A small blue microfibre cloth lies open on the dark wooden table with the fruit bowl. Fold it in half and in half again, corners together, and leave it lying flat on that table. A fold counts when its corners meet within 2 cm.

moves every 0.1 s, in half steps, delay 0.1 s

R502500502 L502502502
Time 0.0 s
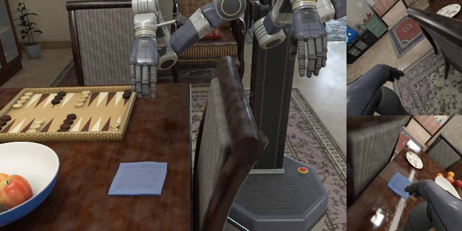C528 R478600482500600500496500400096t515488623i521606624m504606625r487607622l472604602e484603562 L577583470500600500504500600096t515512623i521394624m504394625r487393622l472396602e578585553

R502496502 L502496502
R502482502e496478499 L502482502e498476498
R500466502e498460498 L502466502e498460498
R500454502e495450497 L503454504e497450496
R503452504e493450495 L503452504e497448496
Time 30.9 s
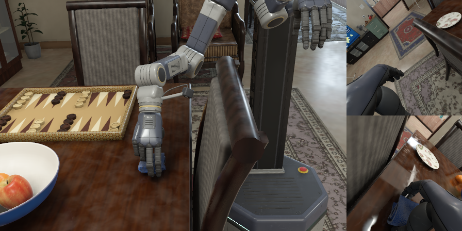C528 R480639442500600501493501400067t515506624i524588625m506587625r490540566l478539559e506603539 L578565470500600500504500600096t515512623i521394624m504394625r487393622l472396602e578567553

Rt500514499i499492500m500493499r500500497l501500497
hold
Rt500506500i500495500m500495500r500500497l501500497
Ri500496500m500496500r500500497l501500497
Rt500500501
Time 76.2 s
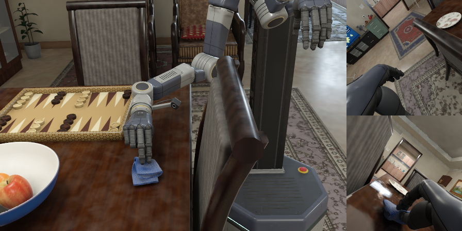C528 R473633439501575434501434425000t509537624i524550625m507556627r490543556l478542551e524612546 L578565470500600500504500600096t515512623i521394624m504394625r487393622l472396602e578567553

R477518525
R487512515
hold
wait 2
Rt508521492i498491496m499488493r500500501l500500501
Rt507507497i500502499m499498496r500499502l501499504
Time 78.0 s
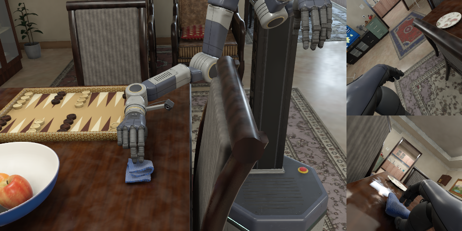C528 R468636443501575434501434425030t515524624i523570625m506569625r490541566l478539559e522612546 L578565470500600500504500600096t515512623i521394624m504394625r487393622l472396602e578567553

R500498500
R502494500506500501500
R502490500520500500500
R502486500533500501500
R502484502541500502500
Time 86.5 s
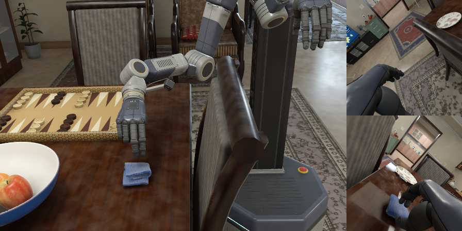C528 R470630444501591458502458409027t515526625i524568625m506568626r490540566l479539559e515609544 L578565470500600500504500600096t515512623i521394624m504394625r487393622l472396602e578567553

R514534489469500500500
R507526484480502500500
R503510485490500500500
R500494490496500501500
R500488492
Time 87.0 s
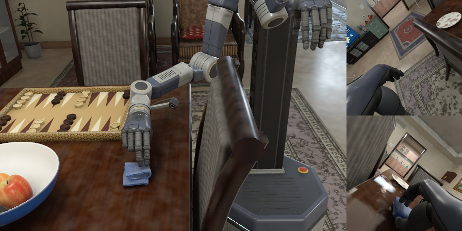C528 R472635439501580440502440420030t515524625i524569625m506570626r490540566l479539559e522612546 L578565470500600500504500600096t515512623i521394624m504394625r487393622l472396602e578567553

R502488491
R502490489
R500492488
R500492488
R502492487
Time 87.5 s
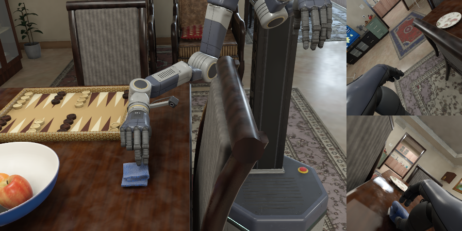C528 R472632436501580440501440420030t515524625i524569625m506570626r490540566l479539559e520611544 L578565470500600500504500600096t515512623i521394624m504394625r487393622l472396602e578567553

hold
hold
R500500502
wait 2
R502500508
R501500514
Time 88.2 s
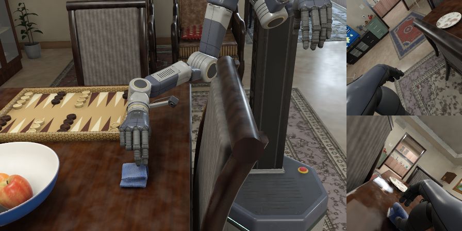C528 R472631435501580440501440420030t515524625i524569625m506570626r490540566l479539559e519610543 L578565470500600500504500600096t515512623i521394624m504394625r487393622l472396602e578567553

R502500518
R502498520
R502490522
R501484524
R501480524
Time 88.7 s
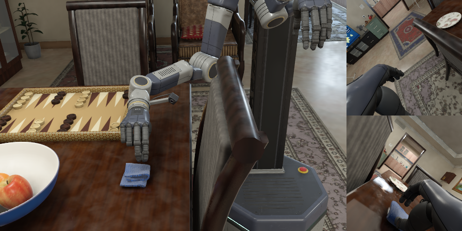C528 R472630439501580440501440420030t515524625i524569625m506570626r490540566l479539559e522611546 L578565470500600500504500600096t515512623i521394624m504394625r487393622l472396602e578567553

R502480520
R501488514
R501496506
hold
hold
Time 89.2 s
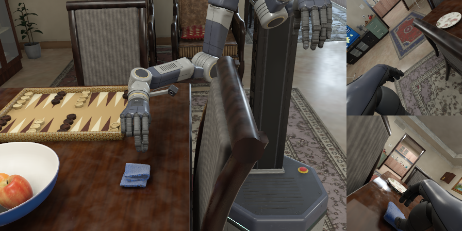C528 R472626444501580440501440420030t515524625i524569625m506570626r490540566l479539559e523612548 L578565470500600500504500600096t515512623i521394624m504394625r487393622l472396602e578567553

R505516495
R506532491
R506538489
R504532487
R504526487
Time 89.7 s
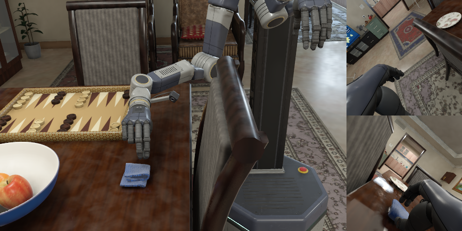C528 R473632441501580440501440420030t515524625i524569625m506570626r490540566l479539559e523612547 L578565470500600500504500600096t515512623i521394624m504394625r487393622l472396602e578567553

R500518490
R500506490
R500494490
R500490490
R502490489
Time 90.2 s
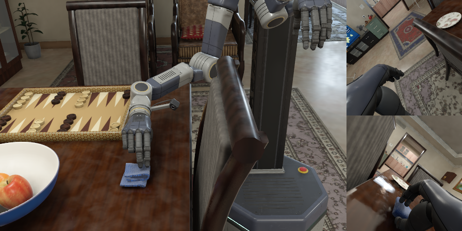C528 R473635438501580440501440420030t515524625i524569625m506570626r490540566l479539559e521611545 L578565470500600500504500600096t515512623i521394624m504394625r487393622l472396602e578567553

R502490489
R500490490
R498494488
R497498486e482494493
R499500486
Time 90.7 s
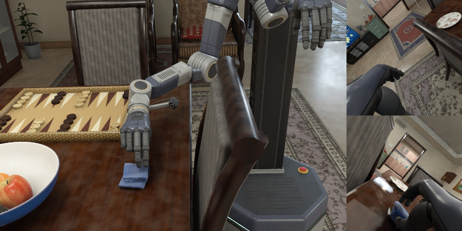C528 R472633434501580440501440420030t515524625i524569625m506570626r490540566l479539559e520610543 L578565470500600500504500600096t515512623i521394624m504394625r487393622l472396602e578567553

R498500488
hold
R500500498
hold
R502500502
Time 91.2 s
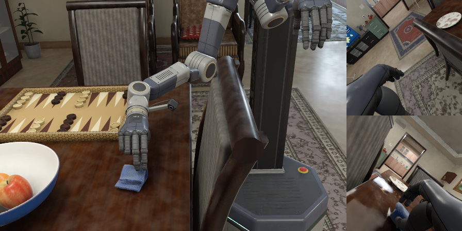C528 R471633432501580440501440420030t515524625i524569625m506570626r490540566l479539559e517609542 L578565470500600500504500600096t515512623i521394624m504394625r487393622l472396602e578567553

hold
R502500502502502500500
R502502500508508500500
R501502496516516499500
R499502494522518498500
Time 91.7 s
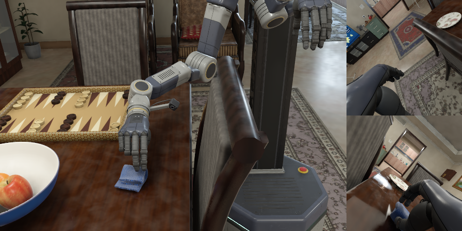C528 R471633431499583444498444417030t515524625i524569625m506570626r490540566l479539559e518609542 L578565470500600500504500600096t515512623i521394624m504394625r487393622l472396602e578567553

R499502494524518499500
R497500495524518499500
R499500494526516497500
R499504494527514494500
R497504495527512494500
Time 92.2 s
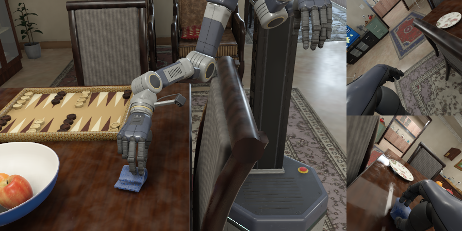C528 R471634430494594465483465408030t515524625i524569625m506570626r490540566l479539559e516608539 L578565470500600500504500600096t515512623i521394624m504394625r487393622l472396602e578567553

R497504495529512494500
R499504494529510494500
R499504496529508494500
R499504496529506492500
R499504494527504492500
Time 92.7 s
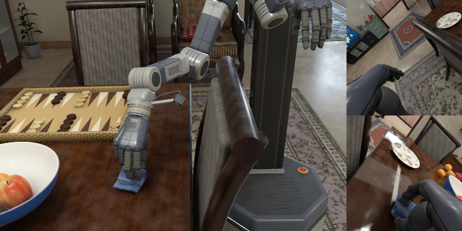C528 R470635429498600493472493404030t515524625i524569625m506570626r490540566l479539559e510601529 L578565470500600500504500600096t515512623i521394624m504394625r487393622l472396602e578567553

R499504496525504493500
R500502500515502495500
hold
hold
R500502500t500506500i500496500m500495500
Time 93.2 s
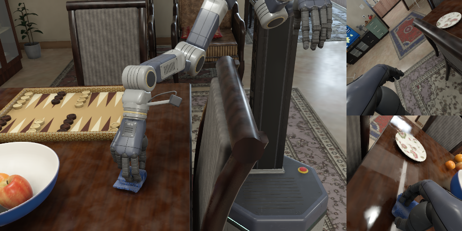C528 R469636429503600508470508405030t515524625i524569625m506570626r490540566l479539559e506594520 L578565470500600500504500600096t515512623i521394624m504394625r487393622l472396602e578567553

R499502496i500495500m500494500
R501502494t500506500i500495500m500494500
R501502496t500502499i500499499m500499499
Rt500502499i500499499m500499499l500500499
R500500500i500499500r500500499
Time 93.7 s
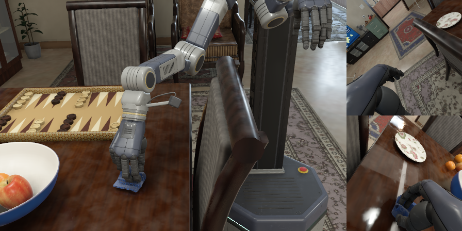C528 R469636428503600508470508405019t515530624i524564625m506564625r490540566l479539559e506593519 L578565470500600500504500600096t515512623i521394624m504394625r487393622l472396602e578567553

Rt500502500
hold
hold
hold
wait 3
R502502498495500503500
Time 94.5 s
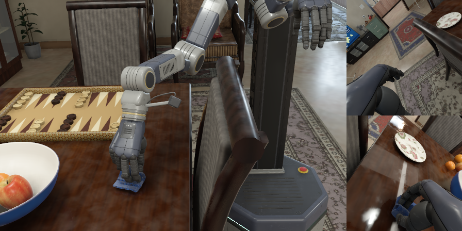C528 R469636428503600508470508405017t515531624i524563625m506564625r490540565l479539559e506593519 L578565470500600500504500600096t515512623i521394624m504394625r487393622l472396602e578567553

R499502494491500504500t500499500i500501500m500501501
R499500494489500504500t500496500i500504500m500504501r500500501
R499502496488500502500t500494500i500506500m500505500l500500501
R500502498490500502500t500495500m500505500
R502502498495500503500i500504500m500504500
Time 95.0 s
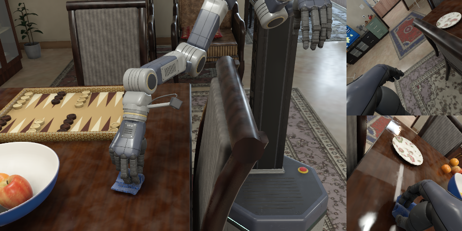C528 R468636426500600500470500405024t515528624i523566625m506566625r490540565l479539559e507595521 L578565470500600500504500600096t515512623i521394624m504394625r487393622l472396602e578567553

R502502498496500503500
R502500498496500501500m501502500
Rm501502501
hold
Ri500501501
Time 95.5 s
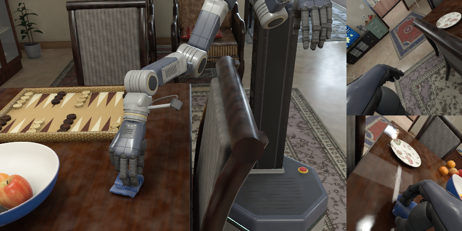C528 R468636425499600496470496405031t515525624i524570625m507571626r490540566l479539559e508596522 L578565470500600500504500600096t515512623i521394624m504394625r487393622l472396602e578567553

Ri500500501
R502502502496500501500i500499500
R503500504485500505500m499500500
R501500506473498509500m499499500
R502500508466496511500
R502498510463496509500
R504498509461496510500
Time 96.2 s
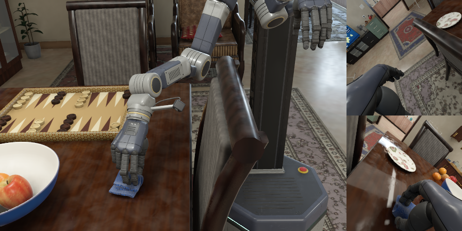C528 R468636425492596475473473407030t515525624i524569625m506570626r490540566l479539559e514605532 L578565470500600500504500600096t515512623i521394624m504394625r487393622l472396602e578567553

R504498507461496510500
R504498507463496509500e512518540
R502498508467496509500
R499500506481498506500
hold
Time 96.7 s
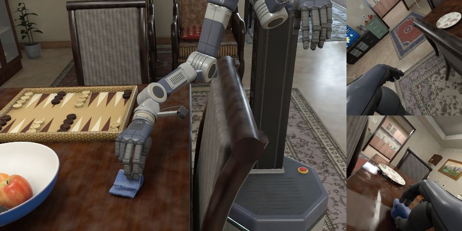C528 R468635426486583446479444420030t515525624i524569625m506570626r490540566l479539559e518610541 L578565470500600500504500600096t515512623i521394624m504394625r487393622l472396602e578567553

hold
hold
R503500504
R503500505
R504500507
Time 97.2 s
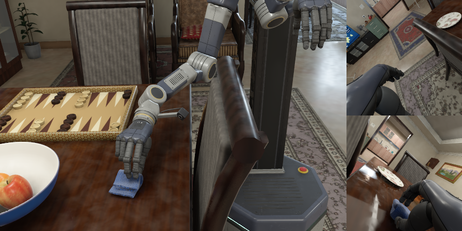C528 R468634426486582444480442421030t515525624i524569625m506570626r490540566l479539559e519610542 L578565470500600500504500600096t515512623i521394624m504394625r487393622l472396602e578567553

R504498507
R504498507
R504498507
hold
hold
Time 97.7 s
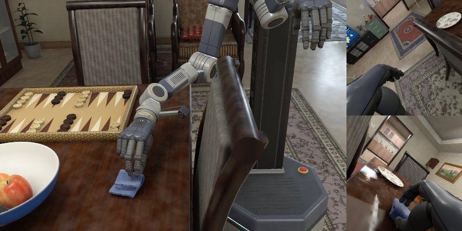C528 R469634428486582444480442421030t515525624i524569625m506570626r490540566l479539559e520611543 L578565470500600500504500600096t515512623i521394624m504394625r487393622l472396602e578567553

R500502502
hold
Rm500499500
R504494509502500500500t500501500
R507486515506500499500t500502500i500498500m500498500
R506480511511502496500i500499500
R504476501519502494500r500500499l500500499
